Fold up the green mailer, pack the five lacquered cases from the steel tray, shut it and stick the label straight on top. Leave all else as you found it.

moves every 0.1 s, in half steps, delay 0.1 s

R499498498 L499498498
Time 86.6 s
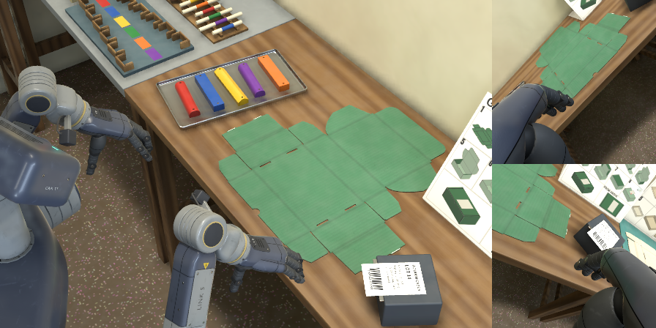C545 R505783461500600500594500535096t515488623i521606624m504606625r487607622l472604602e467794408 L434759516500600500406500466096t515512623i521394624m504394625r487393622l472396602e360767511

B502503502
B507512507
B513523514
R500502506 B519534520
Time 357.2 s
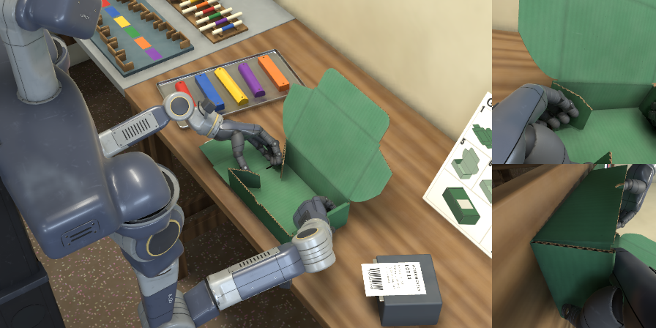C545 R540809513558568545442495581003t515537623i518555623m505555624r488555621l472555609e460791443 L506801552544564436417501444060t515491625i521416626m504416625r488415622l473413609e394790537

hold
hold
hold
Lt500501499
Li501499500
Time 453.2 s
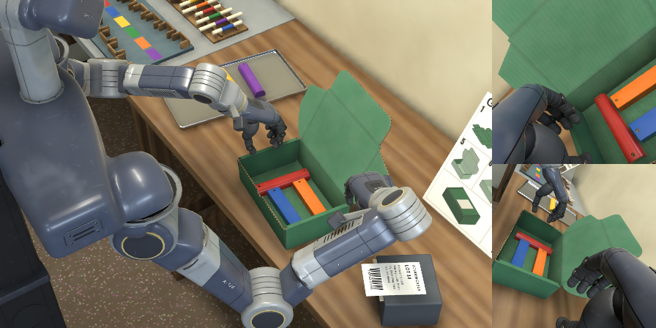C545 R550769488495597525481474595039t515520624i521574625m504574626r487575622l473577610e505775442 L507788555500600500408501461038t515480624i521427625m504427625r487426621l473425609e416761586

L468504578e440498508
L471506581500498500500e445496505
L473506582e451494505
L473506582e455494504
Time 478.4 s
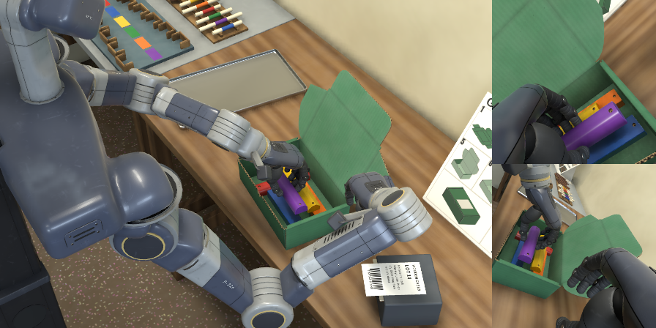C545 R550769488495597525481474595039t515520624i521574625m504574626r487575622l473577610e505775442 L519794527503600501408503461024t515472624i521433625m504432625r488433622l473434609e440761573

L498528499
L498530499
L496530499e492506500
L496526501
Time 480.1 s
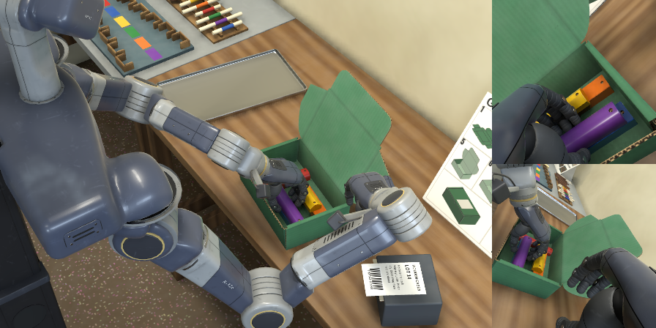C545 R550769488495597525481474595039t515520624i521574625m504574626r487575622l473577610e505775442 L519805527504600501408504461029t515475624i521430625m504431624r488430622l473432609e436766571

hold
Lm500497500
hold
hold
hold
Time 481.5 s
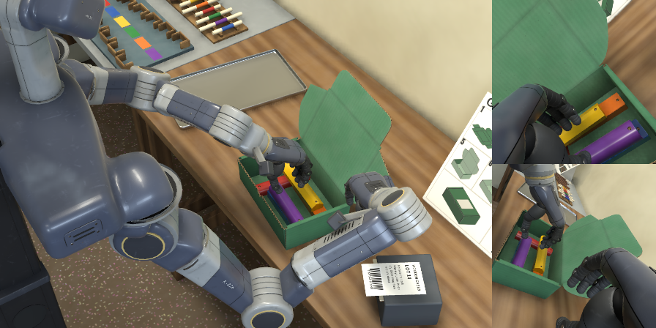C545 R550769488495597525481474595039t515520624i521574625m504574626r487575622l473577610e505775442 L520789528504600501408504461034t515478624i521429625m504428625r488427622l473426609e442759574

L524426519499498502500
L527428522499498502500t500504500i500496500m500496500r500496500l500496500
L532430526499498502500e530450504
L534432528499498502500e530448504
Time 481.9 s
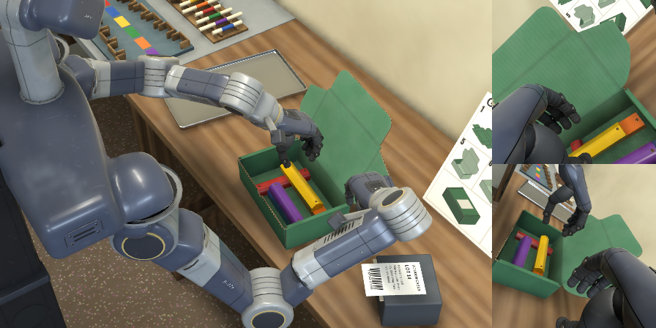C545 R550769488495597525481474595039t515520624i521574625m504574626r487575622l473577610e505775442 L526773532502600501408502460040t515481624i521426625m504425625r488425622l473423609e449750574

L536434529499498502500e527452499
L538438527e526454497
L540436528
L543438531
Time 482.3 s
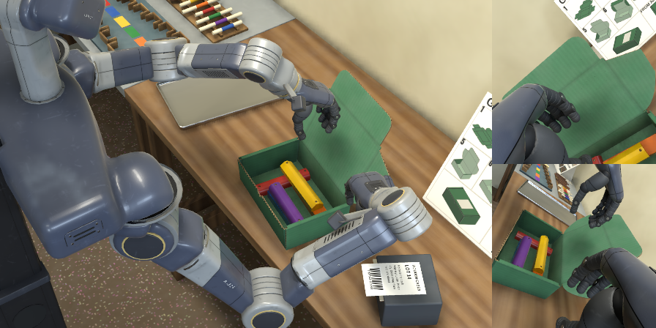C545 R550769488495597525481474595039t515520624i521574625m504574626r487575622l473577610e505775442 L534759538500600500409500459043t515482624i521424625m504424625r488423622l473421609e455739574

L547442532
L549452533
L556468537
L564484539
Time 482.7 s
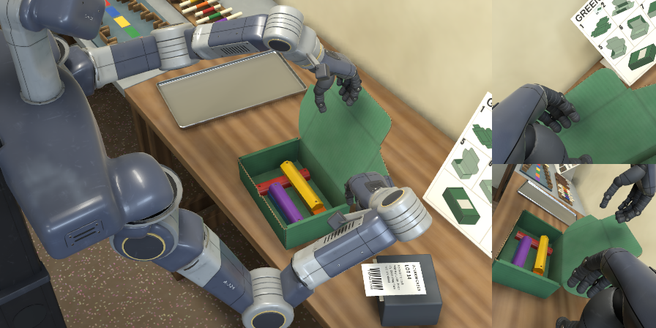C545 R550769488495597525481474595039t515520624i521574625m504574626r487575622l473577610e505775442 L544748543500600500409500459043t515482624i521424625m504424625r488423622l473421609e461729571

L564492539
L555500532e520472474
L531518517
L505536504
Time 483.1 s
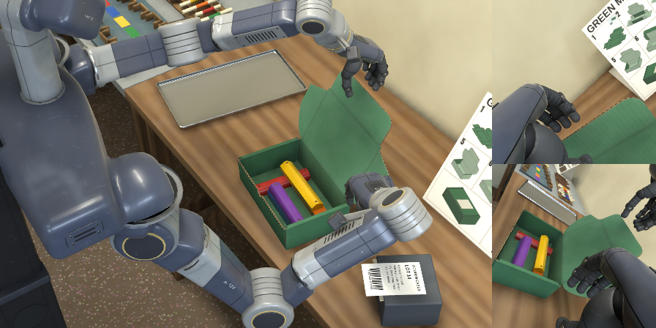C545 R550769488495597525481474595039t515520624i521574625m504574626r487575622l473577610e505775442 L559744552499600500409499459043t515482624i521424625m504424625r488423622l473421609e466723565

L492544500
L490540499
L494524500
L496508499
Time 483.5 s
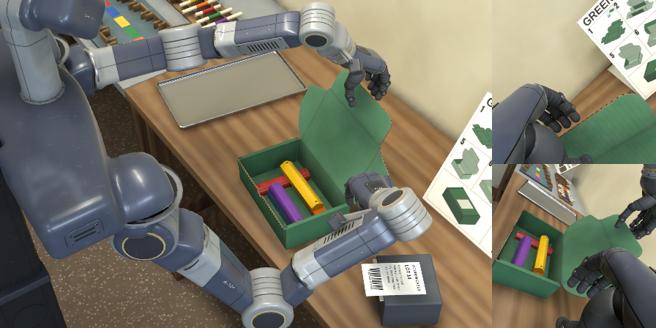C545 R550769488495597525481474595039t515520624i521574625m504574626r487575622l473577610e505775442 L560753552500600500409500459043t515482624i521424625m504424625r488423622l473421609e465727566

hold
hold
Lt500495500i500504500m500504500r500505500l500504500
Li500505500m500505500l500505500
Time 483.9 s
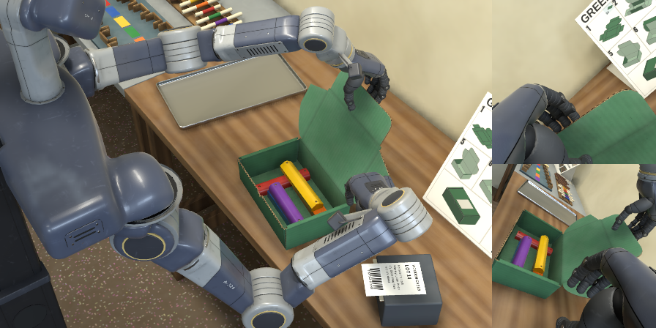C545 R550769488495597525481474595039t515520624i521574625m504574626r487575622l473577610e505775442 L560754552500600500409500459043t515482624i521424625m504424625r488423622l473421609e464728566

Lt500495500r500506500l500505500
Lt501500500i500500501m500499500l500504500
Lt501495500i500502500m500501500
Lt500499500m500503500
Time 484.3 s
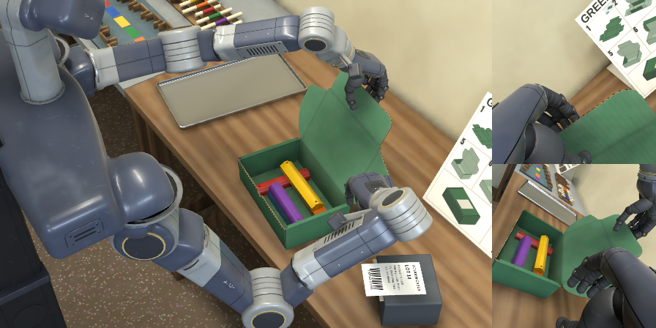C545 R550769488495597525481474595039t515520624i521574625m504574626r487575622l473577610e505775442 L560754552500600500409500459035t515478624i521428626m504427625r488430622l473427609e464728566

Lt500495499i500505499m500502500
Lt499500500i500501500m500502500
Lt500496500i500502500r499505500l500505500
Lt500500501i500502500m500503500r499504500l500503500
L496498501t500497500i500505500m500505500r500506500l500505500
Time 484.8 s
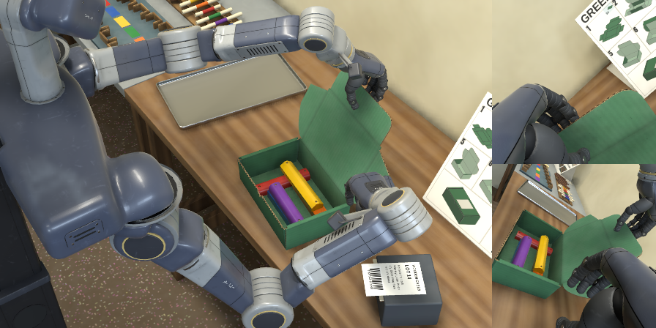C545 R550769488495597525481474595039t515520624i521574625m504574626r487575622l473577610e505775442 L560754552500600500409500459028t515474624i521431625m504430625r488431622l473429609e464728566

Lt500497500l500504500
Lt500496500i500504500m500505500
Lt500496500i500502500m500501500
Lt501489497i500506498m500503499
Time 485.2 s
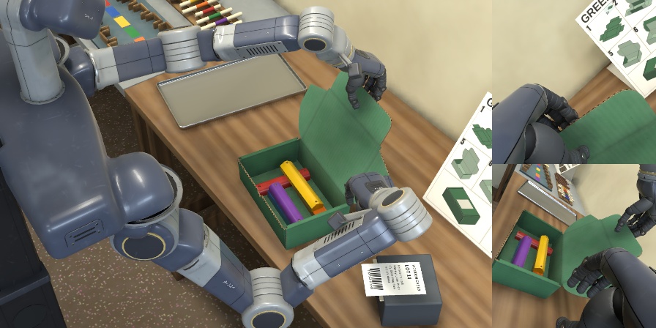C545 R550769488495597525481474595039t515520624i521574625m504574626r487575622l473577610e505775442 L560754552500600500409500459021t515471624i521436625m504435625r488436622l473434609e464728566

Lt500499500i500501500m500501500
Lt500494498i500503499m500503499r500505500l500505500
Lt499501502i500501501m500504501
Li500503501
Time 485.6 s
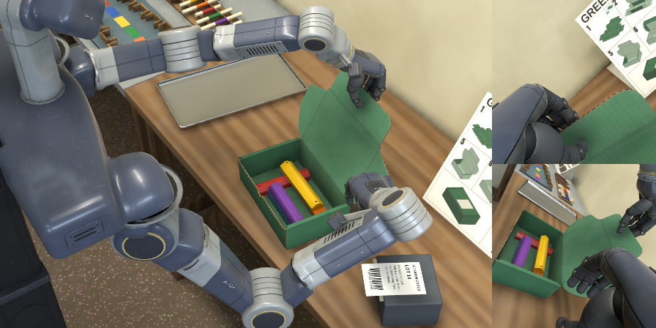C545 R550769488495597525481474595039t515520624i521574625m504574626r487575622l473577610e505775442 L560754552500600500409500459011t516465623i521439625m504438625r488438622l473436609e464728566

Lt500500502m500503501
Lt500498499i500500499m500500499r500503500
Lt501490496i500503498m500501499
Lt502484493i500506497m500502498
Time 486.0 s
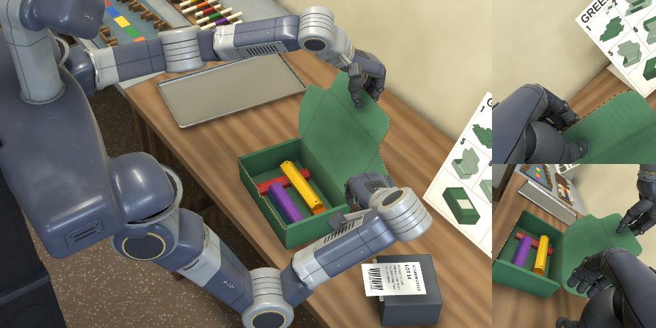C545 R550769488495597525481474595039t515520624i521574625m504574626r487575622l473577610e505775442 L560754552500600500409500459008t515464625i521442625m504442625r488442622l473439609e464728566

Lt502485494
Lt502486495i499506498m500504499r500504498
hold
hold
L494498498501500498500t501487495i500507498l500502499
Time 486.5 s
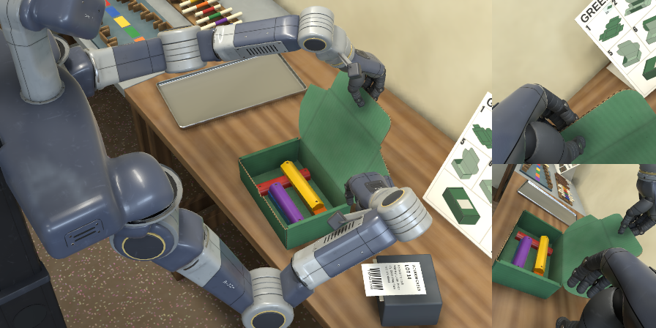C545 R550769488495597525481474595039t515520624i521574625m504574626r487575622l473577610e505775442 L560754552500600500409500459000t516459622i520445624m504444624r487444622l473439609e464728566

L490496497501500496500
L487494496504498493500m500503499
L485496496505498491500t502486495l500501500
L481496493506500487500
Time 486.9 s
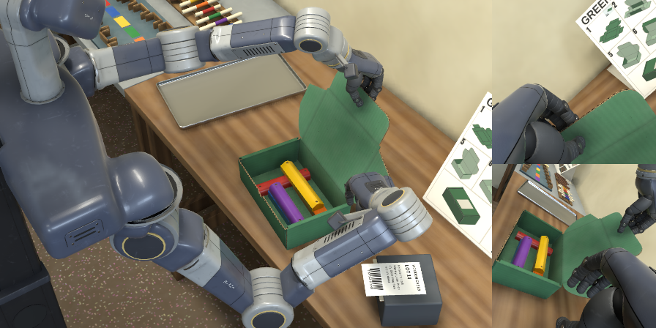C545 R550769488495597525481474595039t515520624i521574625m504574626r487575622l473577610e505775442 L559754552502600501409502459000t515459622i521445624m504444624r487444622l472439609e463730568

L479498492509500484500
L477500492510500480500
L477504492510498480500i500507497
L477506492510498480500e474526520
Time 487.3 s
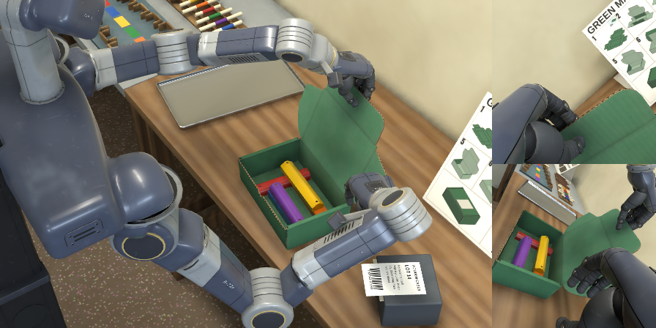C545 R550769488495597525481474595039t515520624i521574625m504574626r487575622l473577610e505775442 L556752550513599506410514460000t515459623i521445624m504444624r487444622l472438609e459735572

L477510492510500480500i499508497e474526518
L477514492510500480500e473530513
L477518492510498480500e474534509
L479522492510498480500m501505498l501503499e473536507
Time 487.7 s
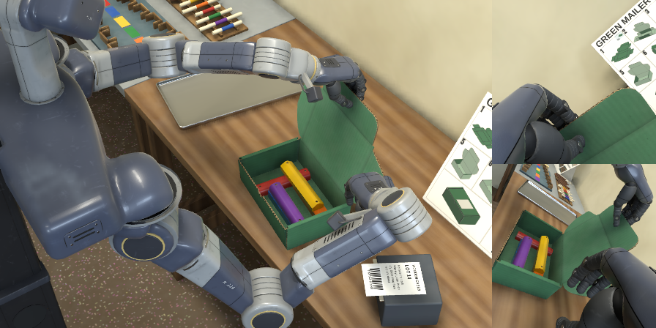C545 R550769488495597525481474595039t515520624i521574625m504574626r487575622l473577610e505775442 L552752549531594514414534462000t515458622i521444624m504444625r487443622l472437609e453740576

L481526495510498480500t501489496i500510497e474538505
L483528495507498481500e474538503
L485532496507498481500t502489495i500509497m500504498r501504499l500502500e473538501
L485532496509498482500
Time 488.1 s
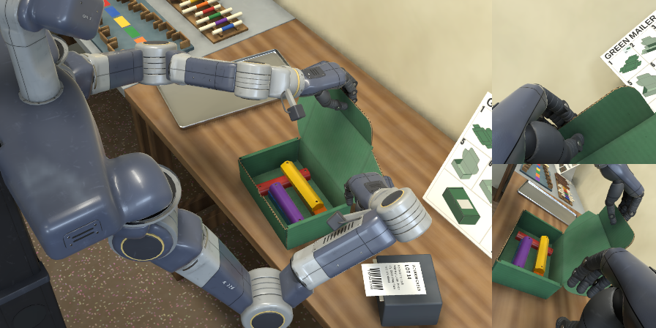C545 R550769488495597525481474595039t515520624i521574625m504574626r487575622l473577610e505775442 L549752547545587520420549465000t516456622i521443625m504443625r487442622l473437609e448746578

L485534496509498482500
L487532496507498481500
L487532496507498481500t501493497i499512495m500507497
L487530496507498481500
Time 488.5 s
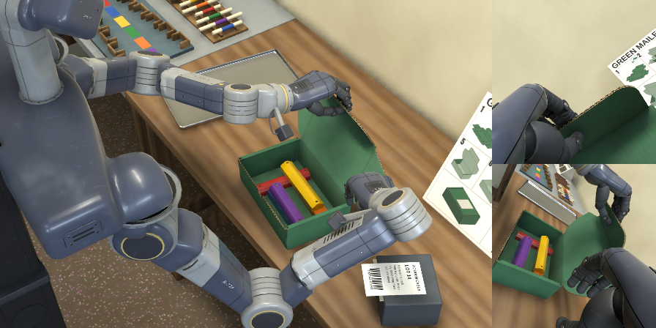C545 R550769488495597525481474595039t515520624i521574625m504574626r487575622l473577610e505775442 L547755546560576527431565470000t516454621i521441626m504441625r487441623l473438609e442753578

L488528497508498479500
L490526497510500480500t501490496i499510496l500501500e479526494
L492526498509500482500e481522495
L494526500509498482500e482522491
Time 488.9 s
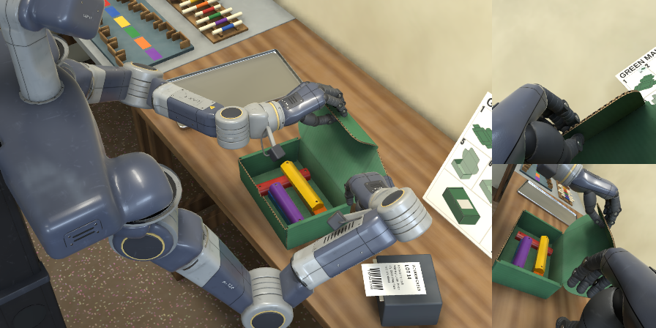C545 R550769488495597525481474595039t515520624i521574625m504574626r487575622l473577610e505775442 L545758546571563532443578475000t516456621i521442625m504442625r487442622l473439609e437760577

L494526500510498480500e484522489
L494528500508500479500e486520490
L496526501508500479500
L498524501509500482500
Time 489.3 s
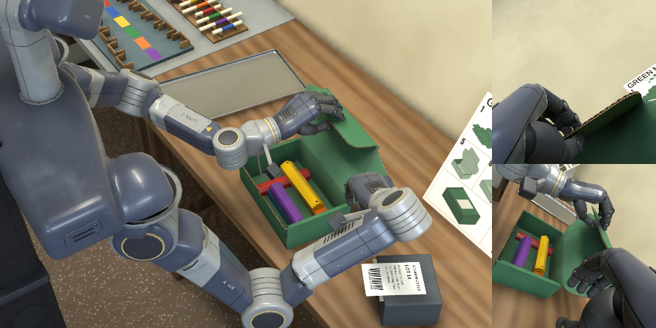C545 R550769488495597525481474595039t515520624i521574625m504574626r487575622l473577610e505775442 L545761545579550536454587480000t516456622i520442625m504442625r487442622l473439609e433764575

L496522501506500485500
L496520501505500489500t501487495i500509497m501505498r500503499l500501500
L496516501504500493500
L498512501
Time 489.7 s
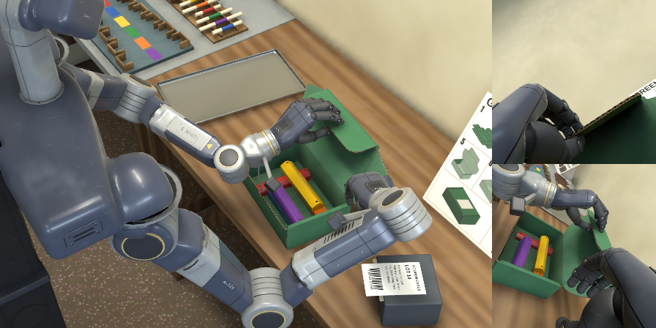C545 R550769488495597525481474595039t515520624i521574625m504574626r487575622l473577610e505775442 L544764545585535539467593486000t516457622i521442625m504441625r487442622l473440609e432766574

hold
hold
hold
R500498500501504504500e502498492 L498500501497498503500
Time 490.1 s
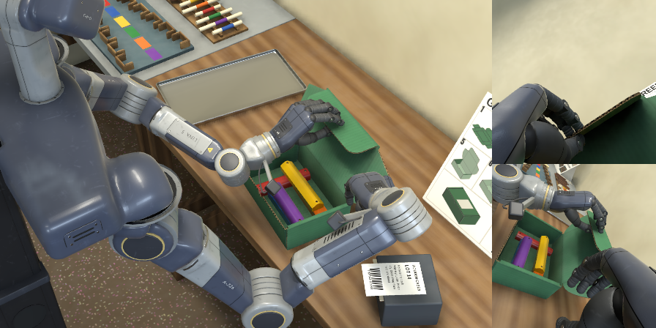C545 R550769488495597525481474595039t515520624i521574625m504574626r487575622l473577610e505775442 L544765545586533539469594487000t516456622i521441625m505441625r487442623l473440609e432767573

R502498501502506509500e502498486 L498492501496498507500
R504500499503510511500e503498482 L499484502495500511500
R507500498504514516500e504500480 L499478502492500514500
R509500498505516520500e504498478 L503474503491500516500
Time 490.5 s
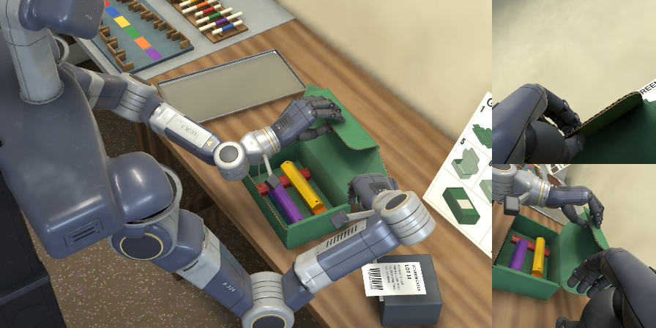C545 R551769488491596527486472595039t515520624i521574625m504574626r487575622l473577610e505775440 L544763545584538538465593485000t516456622i521442625m505441625r487442623l473440609e432766574

R508500500505516520500e502498480 L507472506493500517500
R510500501505516520500e499498481 L509476507493500517500
R510502501505518520500e499500489 L507480504492500512500t500490496i500507498m500504499l500501500
R508500500504518522500 L505486504495500509500t500497499i500502500m500501500r500501500l500501500
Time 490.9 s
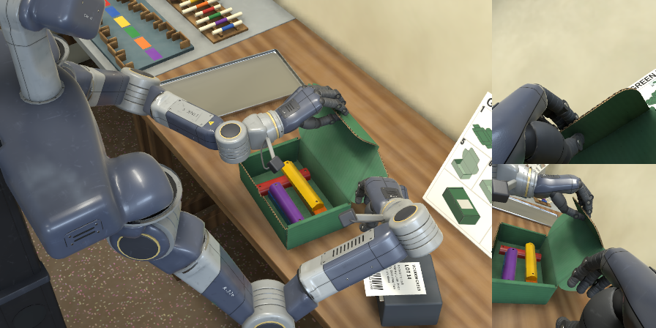C545 R553769488480593532503468595039t515520624i521574625m504574626r487575622l473577610e505775435 L546758546579550536454586480000t516455622i521442625m505442625r487442623l473440609e435763575

R508500500506518523500 L503490503496500507500t500501500i500499500m500499500r500499500l501500500
R508500502507518521500 Lt500502500i500498500m500497500r500498500l500499500
R508502502505518520500 L498494501t500499500i500500499m500500499r500500499l500501500
R508502502504516522500 L488486505500498500500t500500499i500499500m500499500r500499500l500500499
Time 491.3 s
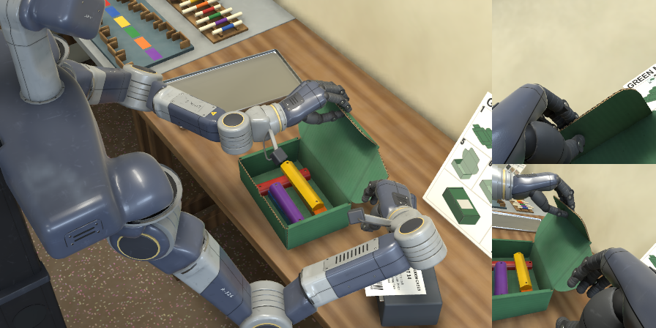C545 R555769488469586541523465591039t515520624i521574625m504574626r487575622l473577610e504776435 L547756547576556534449583477002t516458622i521441625m505440625r487441623l473438610e436761576

R508502502504516522500 L476474510499498502500t500507500i500494500m500495500r500493500l501497499
R508502502505518520500 L467464515499500504500t500521501i500485500m500485500r500485500l500486499
R508502502505518520500 L461460522496500505500t500525501l500486500
R507500504505518520500 L460472532486500504500t500517501r500491499l499488500e466494524
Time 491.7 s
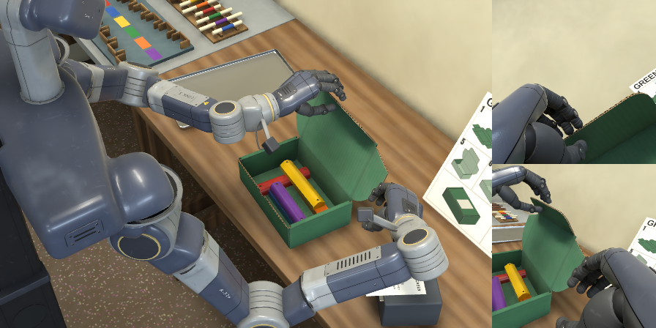C545 R557770489461578548540467585039t515520624i521574625m504574626r487575622l473577610e503776436 L542750549574558534447582477023t516470623i521432625m505431625r487431623l473431609e434760578

R507502504505518520500 L464488540475502501500t499506501l500495500e456500523
R509502505504518522500 L469496545468504501500
R509502505504516522500 L468498547466504503500
R509502505505516520500 L467500549464502502500
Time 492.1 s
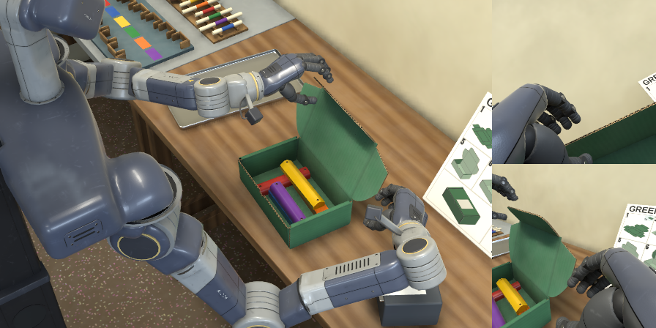C545 R560770490456569557556473578039t515520624i521574625m504574626r487575622l473577610e502778436 L535748558573565521445574463040t515481624i521426625m505426625r487425622l473423609e425760583

R507502504505518520500 L468502547464502502500e446500514
R507502504504518522500 L470500546464504502500e450494515
R507502504504518522500 L471500544465504500500e451494513
R507504504505518520500 L473504544465502500500
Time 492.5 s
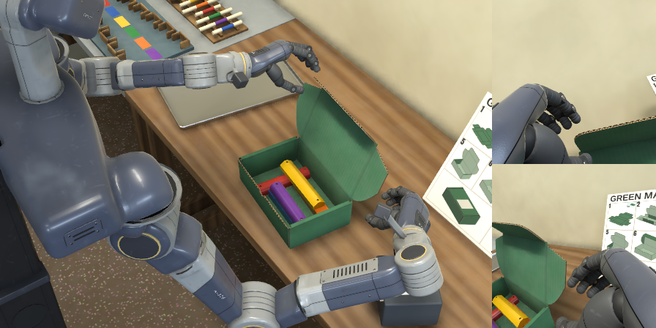C545 R562770492453560565570480569039t515520624i521574625m504574626r487575622l473577610e500779437 L529748567572569500442561445040t515481624i521426625m505426625r487425622l473423609e413761586

R507502504505518520500 L475506543464504502500
R507504506505518520500 L479510546466504503500
R508504508505516520500 L483512551466504503500
R508504508506516523500 L487518553464504502500e464474517
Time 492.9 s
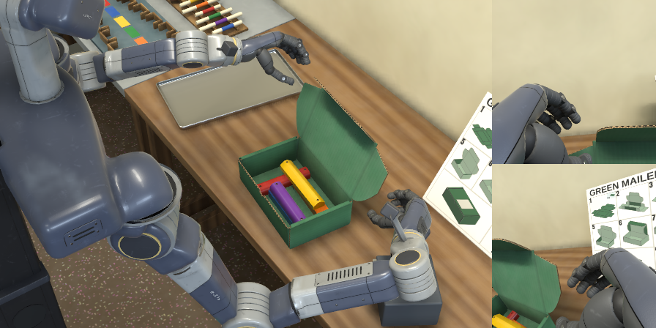C545 R564771493454550573581489558039t515520624i521574625m504574626r487575622l473577610e497781438 L525750577571568480440543433040t515481624i521426625m505426625r487425622l473423609e403759589

R509504507506518523500 L490522551464502502500e468472516
R509504507505518520500 L493526548464502502500
R508502508505518520500 L496526543464504502500
R506504510504518522500 L500526535464504502500
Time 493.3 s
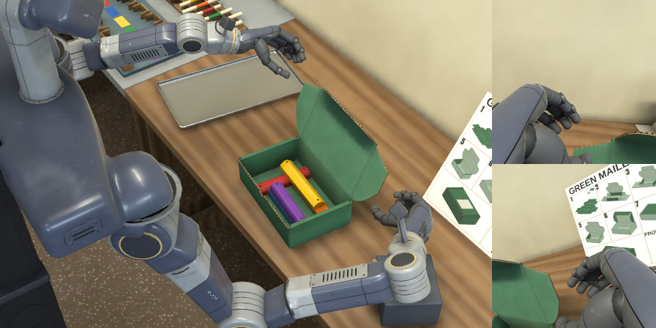C545 R566772495457539581588501547039t515520624i521574625m504574626r487575622l473577610e495782439 L523755587569561461437522425040t515481624i521426625m505426625r487425622l473423609e396754592

R506504510504518522500 L504524528464502502500
R507504510505518520500 L509524519464502502500
R506502510505516520500 L512526510465504500500
R506502510504516522500 L512532508465504500500
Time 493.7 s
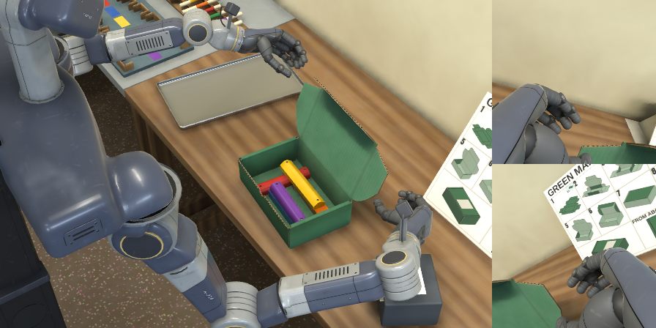C545 R568772498462529588593515535039t515520624i521574625m504574626r487575622l473577610e491784441 L525761592566549444435500424040t515481624i521426625m505426625r487425622l473423609e396751593

R505504512506518523500 L510534509464504502500e523520492
R503502511507518521500 L510536507464502502500e526520491
R503502513505518520500 L510534507466502503500
R503502513504518522500 L509532505466504503500
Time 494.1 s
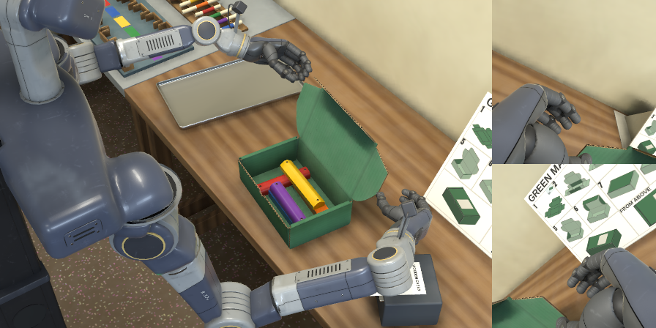C545 R570772501470520593593529523039t515520624i521574625m504574626r487575622l473577610e488785442 L528768594564533431434479428040t515481624i521426625m505426625r487425622l473423609e401755591

R501502513504516522500 L508526502465504500500
R498500514503514518500 L506520500466502501500
R495500519504512514500 L505512495470502502500
R485500531 L510504478481502501500
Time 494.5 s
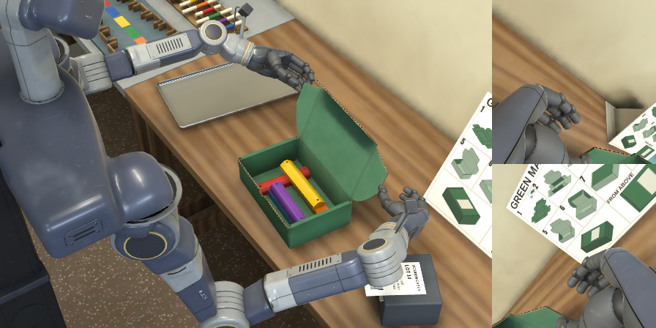C545 R571773505479513597590542514039t515520624i521574625m504574626r487575622l473577610e485786443 L530773595562515423432460438040t515481624i521426625m505426625r487425622l473423609e406760588

R478500542499502502500 L518500459
R478500540 L519498454e508498500
R484500529 L516498459
R490498514 L509498476
